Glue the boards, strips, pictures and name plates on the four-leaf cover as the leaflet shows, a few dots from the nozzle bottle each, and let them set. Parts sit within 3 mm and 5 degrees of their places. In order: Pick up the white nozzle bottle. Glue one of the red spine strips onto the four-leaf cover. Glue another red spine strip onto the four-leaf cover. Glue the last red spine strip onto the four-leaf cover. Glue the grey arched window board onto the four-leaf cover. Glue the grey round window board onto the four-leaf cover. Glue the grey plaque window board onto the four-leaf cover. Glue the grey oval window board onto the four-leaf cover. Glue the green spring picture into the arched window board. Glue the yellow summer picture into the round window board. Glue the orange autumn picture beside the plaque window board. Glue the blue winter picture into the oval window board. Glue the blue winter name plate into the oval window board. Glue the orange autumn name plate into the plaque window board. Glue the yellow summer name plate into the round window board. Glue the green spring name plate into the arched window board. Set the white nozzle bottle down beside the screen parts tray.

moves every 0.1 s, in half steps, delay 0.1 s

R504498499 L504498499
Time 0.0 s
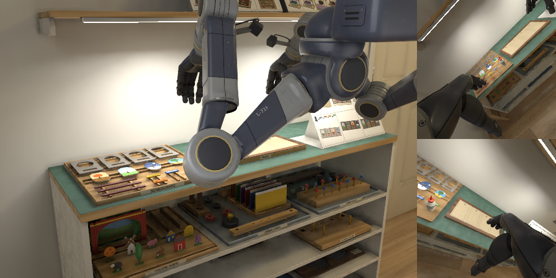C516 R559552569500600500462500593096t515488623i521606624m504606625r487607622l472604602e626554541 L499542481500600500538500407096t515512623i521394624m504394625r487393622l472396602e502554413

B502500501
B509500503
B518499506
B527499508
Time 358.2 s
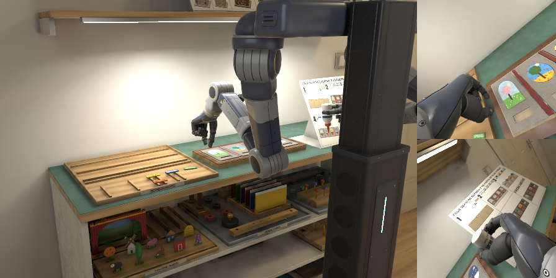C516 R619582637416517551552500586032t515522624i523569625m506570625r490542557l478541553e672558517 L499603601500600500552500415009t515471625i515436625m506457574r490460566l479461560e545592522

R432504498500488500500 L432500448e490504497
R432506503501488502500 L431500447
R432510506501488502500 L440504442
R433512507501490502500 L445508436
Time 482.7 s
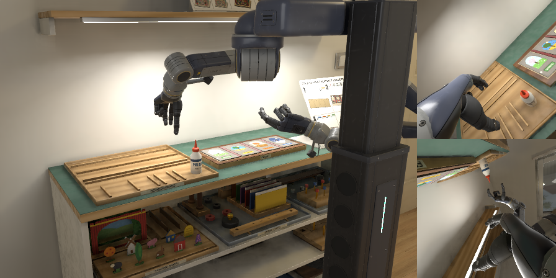C516 R560571597455449573413507451088t514495625i524598625m506599625r490540566l478539559e671571533 L469576562494600507535509407083t515502624i524404626m507404626r490460566l479461559e534525578

L435490469508494501500
L435492469508494501500
L436492470507494502500e422494486
L436490470507494502500
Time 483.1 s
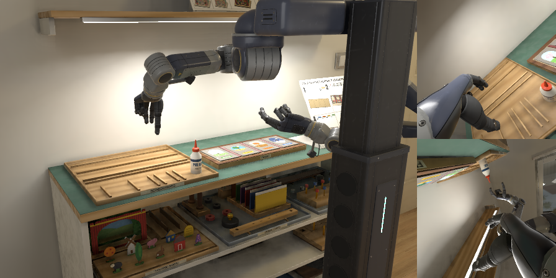C516 R560571597455449573413507451088t514495625i524598625m506599625r490540566l478539559e671571533 L456574557493599512538514409083t515502624i524404626m507404626r490460566l479461559e519525577

L441488471508494501500
L447490472506494501500
L456492478504494502500e454490482
Re500502500 L468494484504496502500
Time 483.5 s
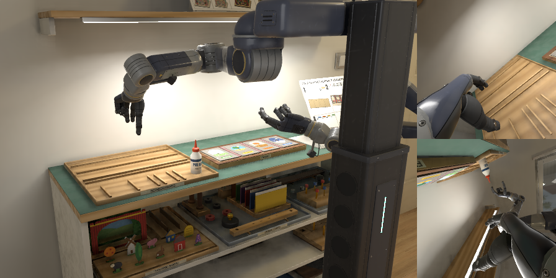C516 R560571597455449573413507451088t514495625i524598625m506599625r490540566l478539559e671572533 L441572550491598517543519412083t515502624i524404626m507404626r490460566l479461559e502523572

L480494490e481498491
hold
hold
hold
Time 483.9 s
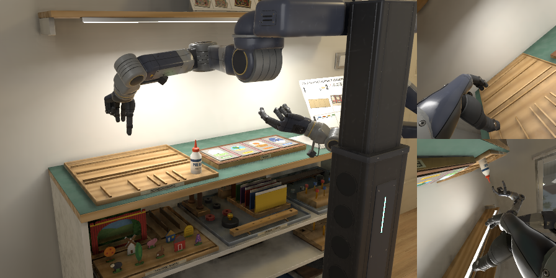C516 R560571596455449573413507451088t514495625i524598625m506599625r490540566l478539559e671571533 L437571549491598518544520412083t515502624i524404626m507404626r490460566l479461559e499522570

hold
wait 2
L503500500
hold
hold
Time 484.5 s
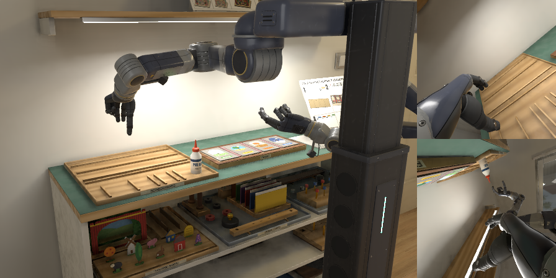C516 R560571597455449573413507451088t514495625i524598625m506599625r490540566l478539559e671571533 L437571549490598518544520412083t515502624i524404626m507404626r490460566l479461559e500522571

hold
hold
hold
hold
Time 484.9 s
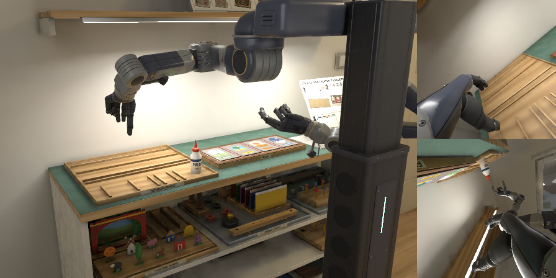C516 R560571597455449573413507451088t514495625i524598625m506599625r490540566l478539559e671571533 L437571549490598518544520412083t515502624i524404626m507404626r490460566l479461559e500522571

hold
hold
hold
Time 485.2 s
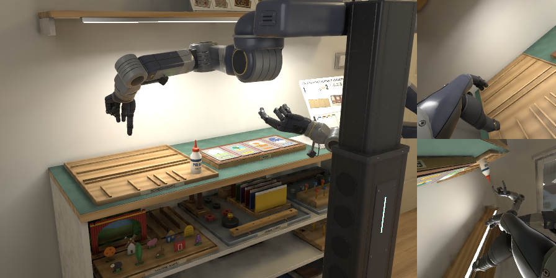C516 R560571597455449573413507451088t514495625i524598625m506599625r490540566l478539559e671571533 L437571549490598518544520412083t515502624i524404626m507404626r490460566l479461559e500522571

hold
hold
hold
hold
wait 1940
done
